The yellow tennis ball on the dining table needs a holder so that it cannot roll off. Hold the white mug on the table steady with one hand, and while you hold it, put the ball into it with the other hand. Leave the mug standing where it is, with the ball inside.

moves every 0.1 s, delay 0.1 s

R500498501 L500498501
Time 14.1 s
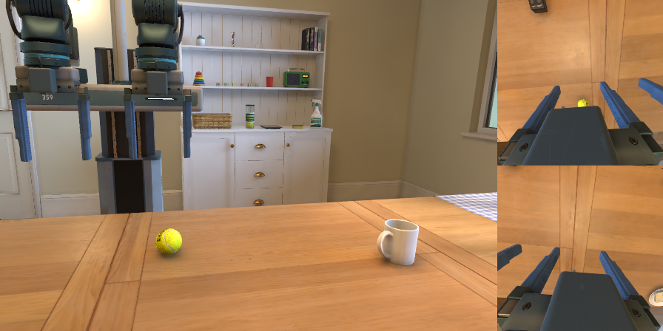C512 R422528391500600500402500478080e412465414 L463528401500600500402500478080e458465426

R500498503499499500500 L504498503499500500500
R500498506497497500500 L510498506497501500500
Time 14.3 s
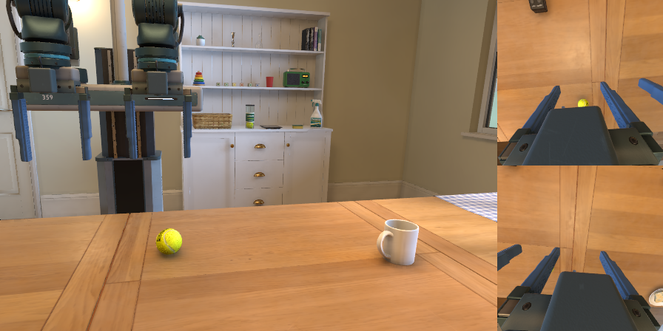C512 R422528391500600499403500478080e412465415 L464528401500600500402500478080e459465426

R501497511494494499500 L519497511495502499500
R501497515492491498500 L526497515493503499500
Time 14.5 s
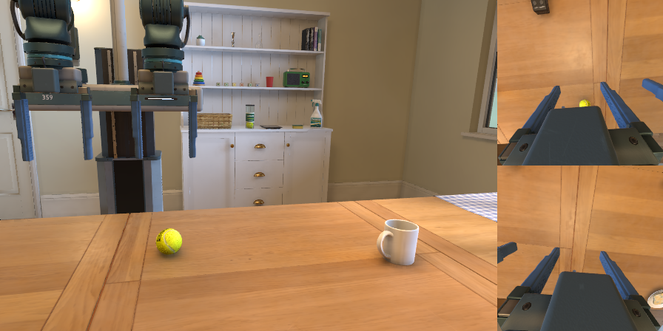C512 R422528393501600497403500475080e412465416 L466528402500600497402500479080e460465428

R502496519491489497500 L535496518491503498500
R504495521489487496500 L541495521490504498500
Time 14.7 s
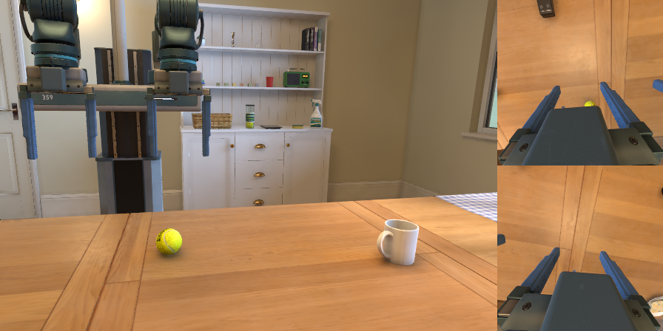C512 R423527397504599489406500466080e410465427 L475527407502599490402500482080e467465438

R504493523488486495500 L545494523489504498500
R504492525488486494500 L546493524489504498500
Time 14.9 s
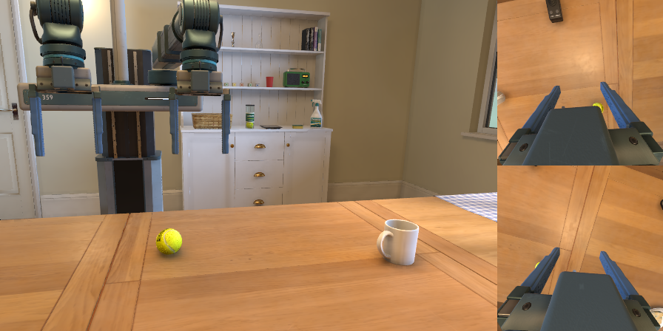C512 R424527401508598483409500458080e409465431 L482527410502599484401500485080e471465442

R504491525489486494500 L545492524489505499500
R505490525490485493500 L544492523489505499500
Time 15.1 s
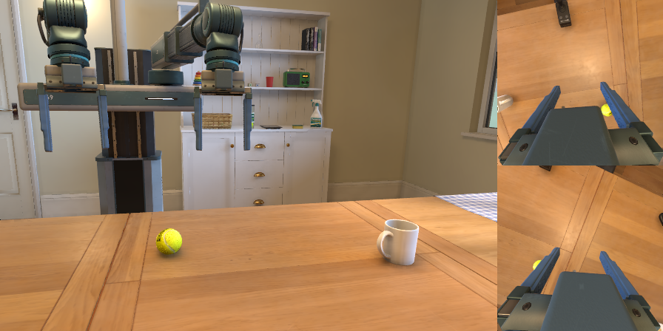C512 R425525407516595474415500447080e404465445 L494525417502596474401500489080e483465456

R505489526490485493500 L545491523489504499500
R505488526490485492500 L544490523490504499500
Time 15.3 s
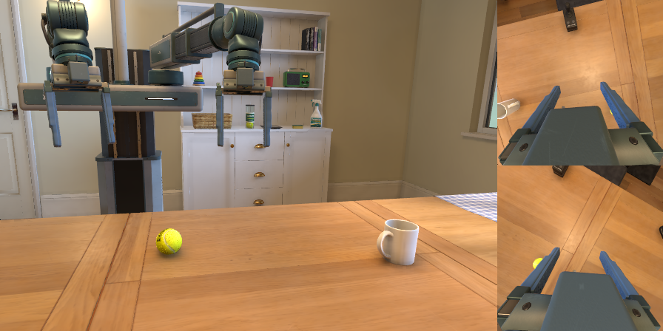C512 R426523413524592470422500438080e400465454 L504524422502594466400499492080e491465465

R506487527491485492500 L544490524490504499500
R505486527492485491500 L544489524490504499500
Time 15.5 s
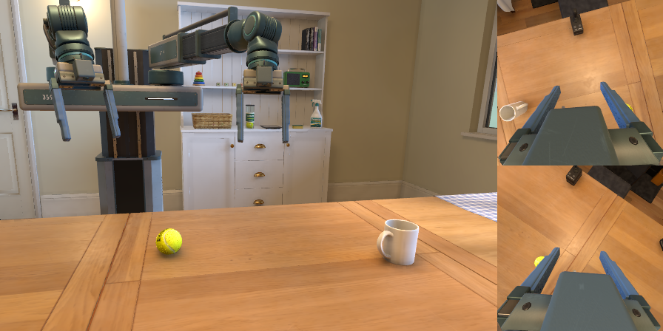C512 R427520418533588467429500429080e395465461 L514522427501591459400500495080e499465474

R505485528492485491500 L544488524490504499500
R505484529493485491500 L544488524490504500500
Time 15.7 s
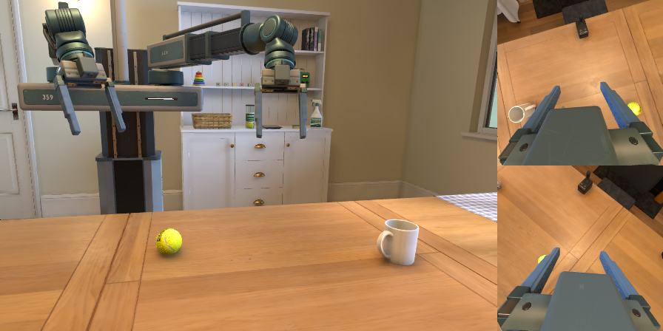C512 R428517424543584466438500422080e391465468 L524520432501588452400500499080e507465482

R505484530494484490500 L544487523490504500500
R505483530494484490500 L544487523490504500500
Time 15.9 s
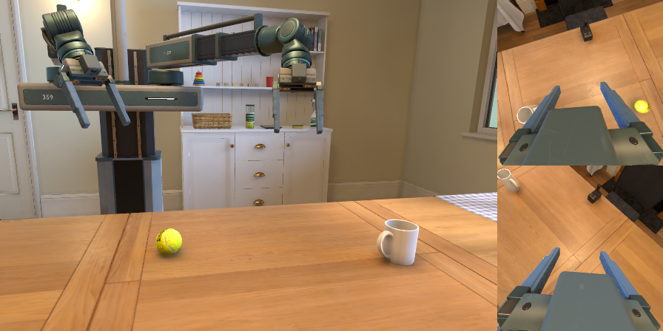C512 R430514430552579468447500415080e386465473 L533518437499584446400500502080e516465489

R505483530495484490500 L543487524491504500500
R506482531495484490500 L543487524491504501500
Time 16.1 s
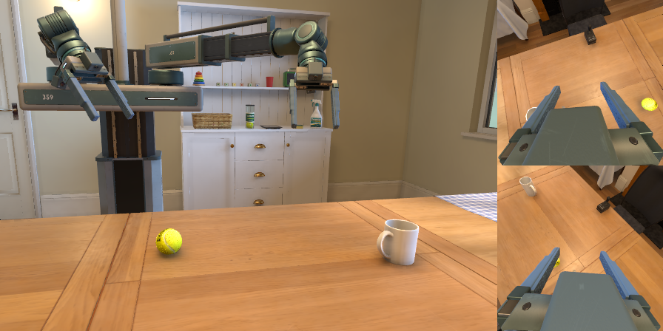C512 R431511437561574471458500409080e382465477 L543515443497580440400500505080e526465496

R505482531496484489500 L543486524491504501500
R505481533497484489500 L543486525491504501500
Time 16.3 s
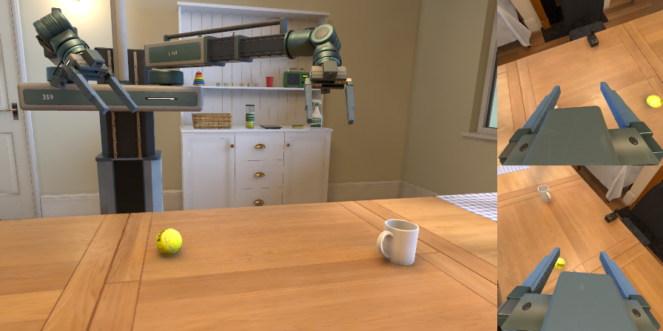C512 R432507443570568477469500405080e378465480 L552513448494576435400500508080e535465503

R504481531497484490500 L542485524491504501500
R503483530498485491500 L543485524492504500500
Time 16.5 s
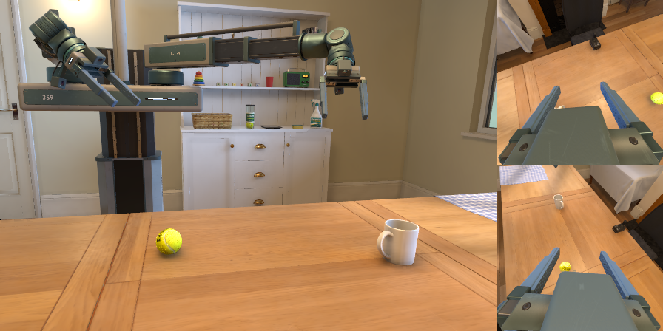C512 R433504450577562484480500402080e375465483 L562510453492571430401499511080e545465510

R503485526499487492500 L543485524492505501500
R502487522500489493500 L543485525492505501500
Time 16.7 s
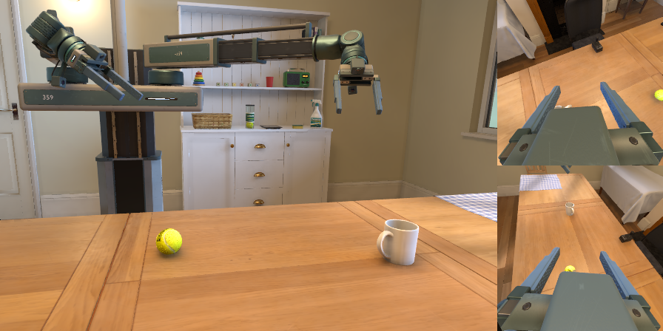C512 R434501456582557492490500400080e373465484 L571507458489567427401500515080e556465516

R501489517500492495500 L543485525492504501500
R500492513500494496500 L542485524492504502500
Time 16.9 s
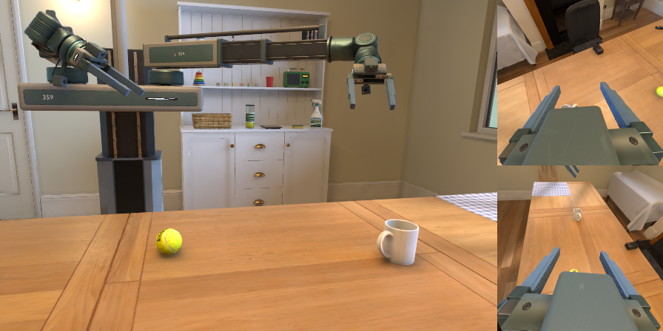C512 R434499460584554497496500400080e372465484 L581504464486562423402500518080e566465522

R500495508500496498500 L539485523493504502500
L537486522493504501500
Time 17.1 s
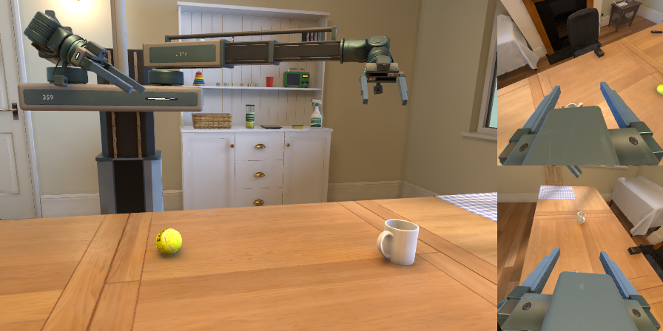C512 R434498461585552499499500400080e372465485 L588502468483559421402500521080e572465525

L533487520494503501500
L527489516496502501500
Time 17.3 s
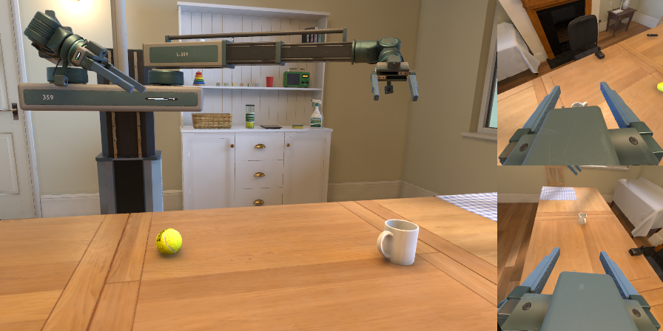C512 R435498461585552500500500400080e372465484 L597499474480554418403500524080e586465533

L519491512497502501500
L513493509498502501500
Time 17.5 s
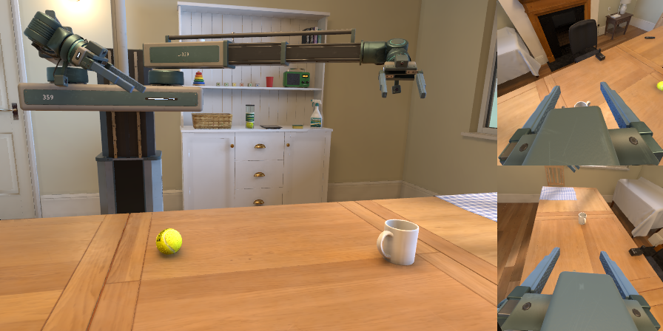C512 R435498461585552500500500400080e372465484 L602498476478552417403500525080e591465536

L507495505499501500500
L502496502
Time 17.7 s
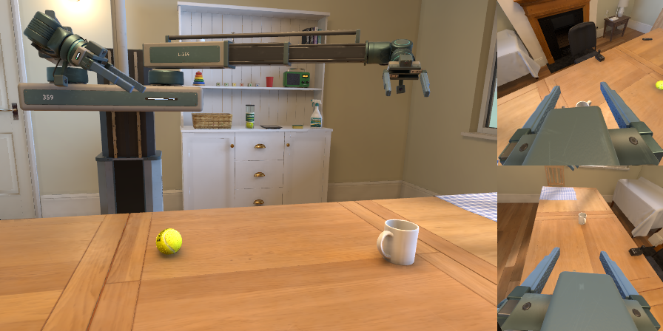C512 R435498461585552500500500400080e372465484 L604497477477551417403500526080e594465537

hold
hold
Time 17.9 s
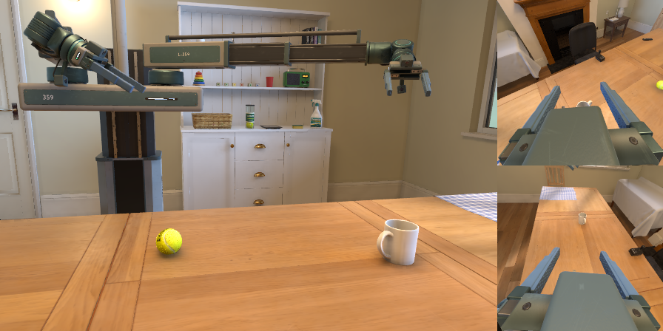C512 R435498461585552500500500400080e372465484 L604497478477551417403500526080e594465537

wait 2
R498498501 L499498501500500500500
R497498502
hold
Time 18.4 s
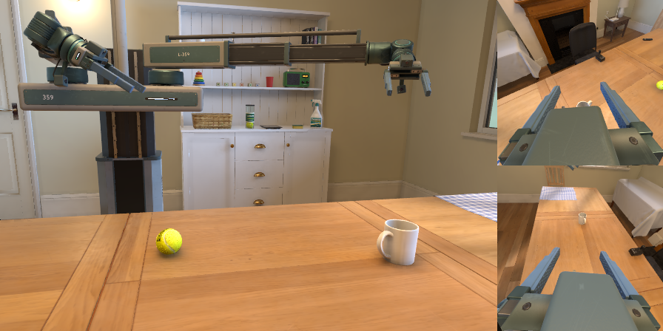C512 R434498461585552500500500400080e372465485 L604497478477551417403500526080e594465537

hold
hold
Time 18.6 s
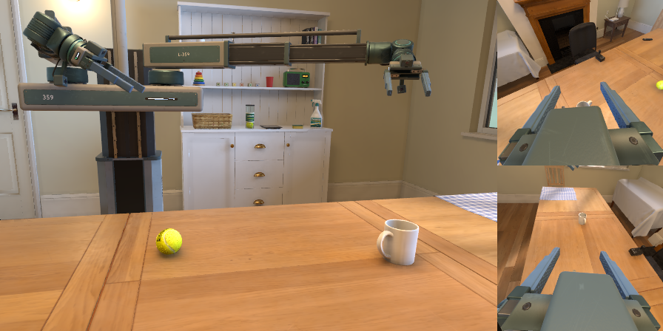C512 R434497462585552500500500400080e372465485 L604497478477551417403500526080e594465537

hold
R499501501 L498499501
R499504501e500505500 L498503501e500505500
R499508500e500509500 L499507501e500509500
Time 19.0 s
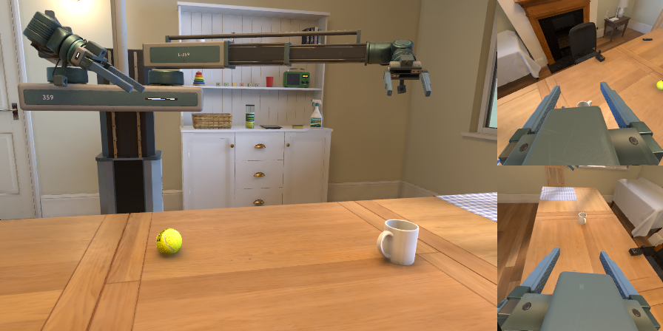C512 R434498462585552500500500400080e372466485 L604497478477551417403500526080e594466537

R498511500e500513500 L499510500e500513500
R498514501e500516500 L499514500e500516500
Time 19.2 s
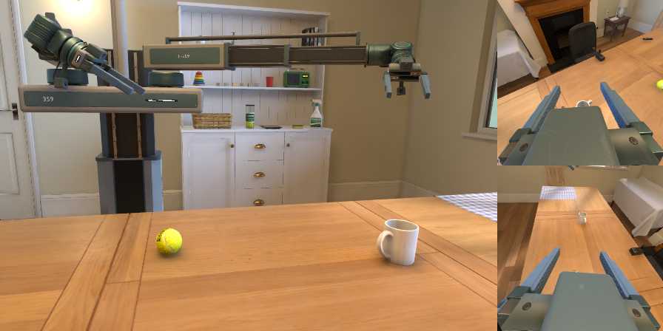C512 R434500462585552500500500400080e372467485 L604499478478551417403500526080e594467537

R499518501e500519501 L499517501e500519500
R499521501e501521500 L499520501e500521500
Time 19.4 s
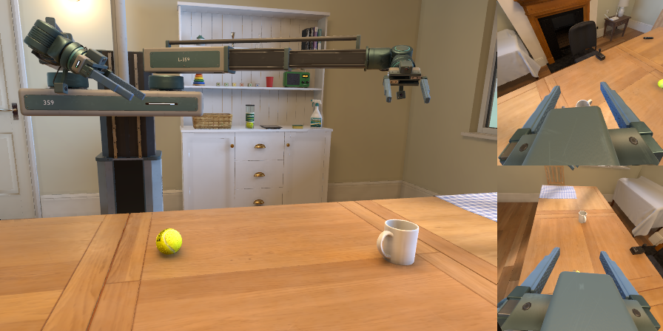C512 R434503462585552500500500400080e372470485 L604502478477551417403500526080e594470537

R499524501e501522500 L498523501e499522499
R498527501e502522500 L498526501e499522498
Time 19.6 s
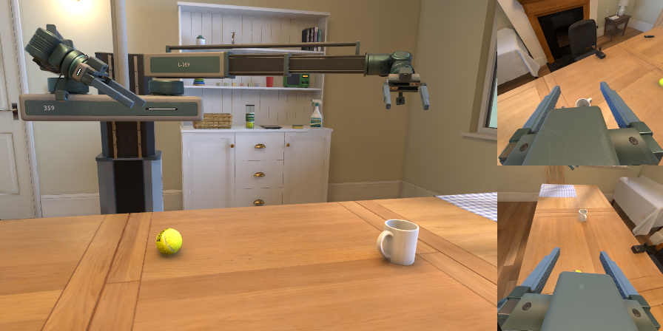C512 R434509462585552500500500400080e372477485 L604508478478551417403500526080e594477537

R499527500e502522500 L499526501e499522498
R499525501e501522500 L499524501e500522499
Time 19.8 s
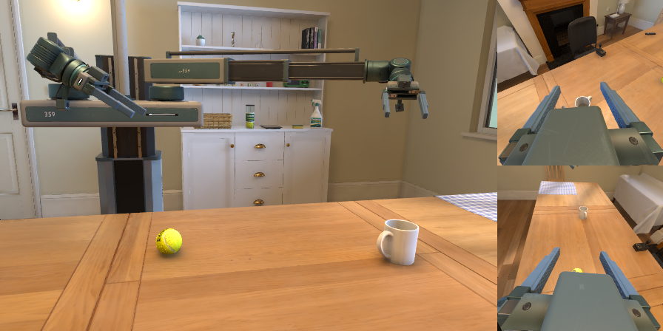C512 R434515462584554500500500400080e372482485 L604514478478552418403500526080e594482536

R499523501e500522500 L499522500e500522500
R498523501e500522500 L499523501e500522499
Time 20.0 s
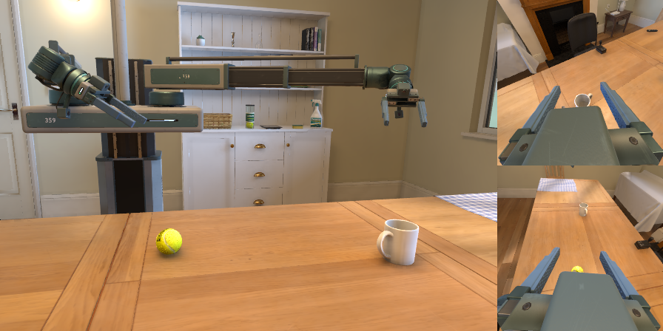C512 R434520462584554500500500400080e372487485 L604519478478552418403500526080e594487536

R498523500e500522500 L499523501e500522500
R499523501e501522500 L498522501e500522500
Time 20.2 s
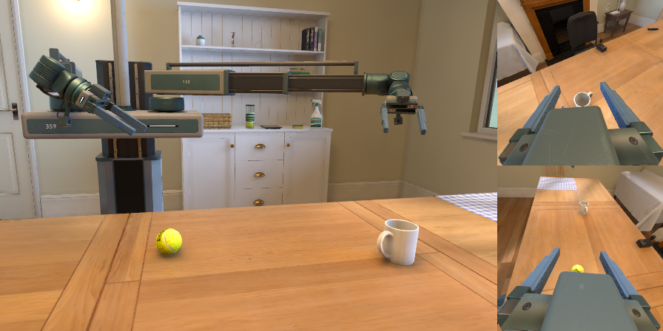C512 R434524462584554500500500400080e372490485 L604523478478552418403500526080e594490536

R499523501e501522500 L498522501e500522500
R499523501e501522500 L499522501e500522500
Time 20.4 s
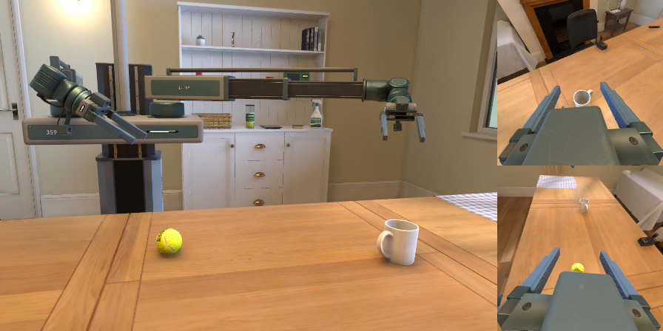C512 R434530462585553500500500400080e372497485 L604529478478552418403500526080e594497537

R499524500e501522500 L499523501e500522499
R499524500e501522500 L499523500e500522499
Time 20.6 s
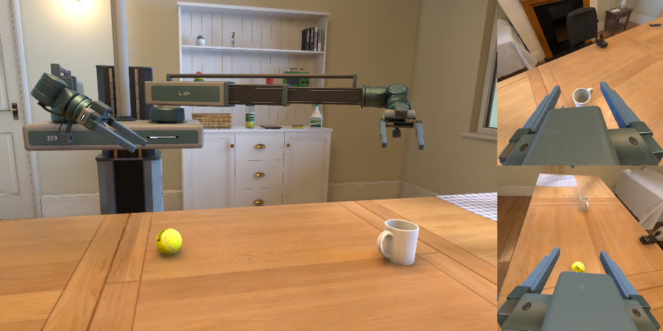C512 R434535462585553500500500400080e372502485 L604534478478552418403500526080e594502537

R499524501e501522500 L499523500e500522499
R498524501e500522500 L499523501e500522499
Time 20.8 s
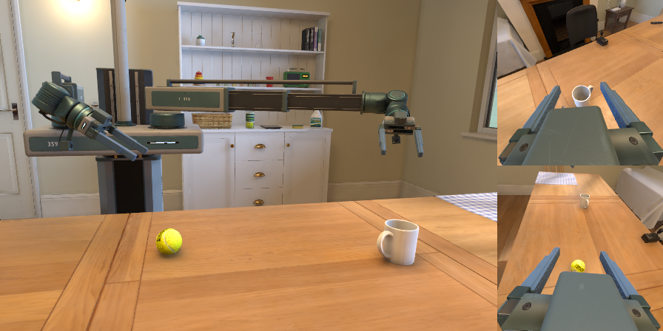C512 R434540462584554500500500400080e372507485 L604539478478552418403500526080e594507536

R498524501e501522500 L499524501e500522500
R499523500e500522500 L499522501e500522500
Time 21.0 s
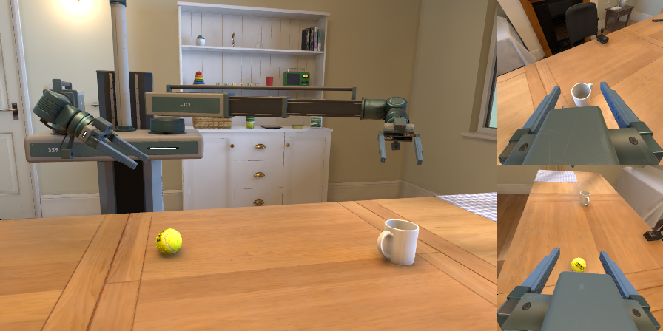C512 R434545462584554500500500400080e372512485 L604544478478552418403500526080e594512536

R499523500e501522500 L499522500e500522500
R499523501e501522500 L499522501e500522500
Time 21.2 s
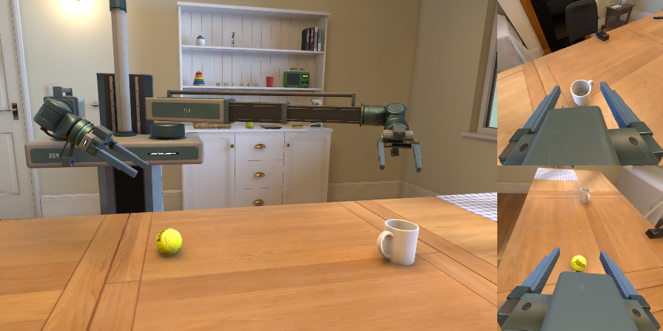C512 R434550462584553500500500400080e372517484 L604549478478552418403500526080e594517536

R499523501e500522501 L499523501e500522500
R499523501e501522500 L499523501e500522500
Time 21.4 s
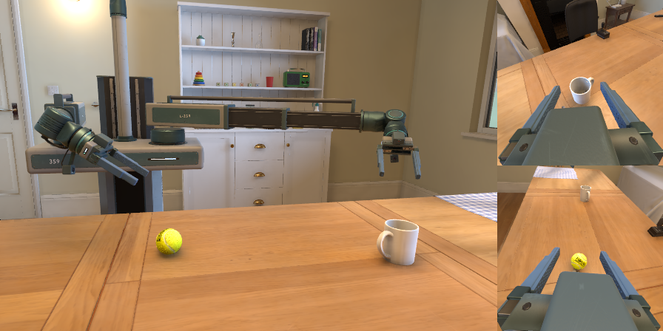C512 R434555462585553500500500400080e372522485 L604554478478552418403500526080e594522536

R499525500e501522500 L499523500e500522499
R499524500e501522500 L499523500e500522500
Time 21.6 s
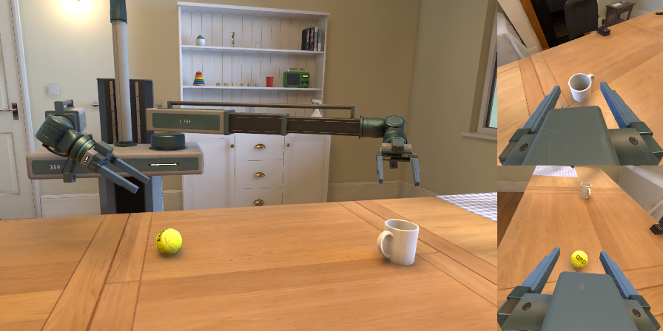C512 R434560462585553500500500400080e372527485 L604559478478552418403500526080e594527536

R499524501e501522500 L499523501e499522500
R499524501e500522501 L499523501e499522500
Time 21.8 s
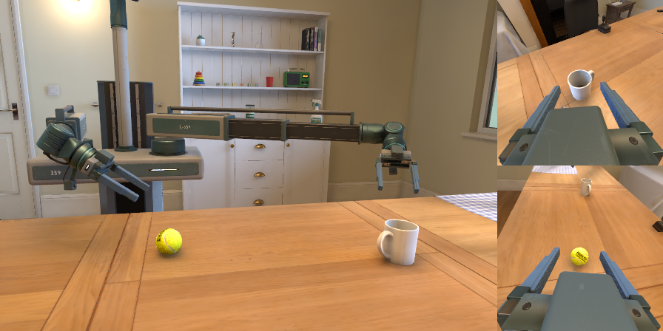C512 R434564462584554500500500400080e372530484 L604563478478552418403500526080e594530536

R499524501e500522500 L499523501e499522500
R499523500e500522500 L499522500e500522500
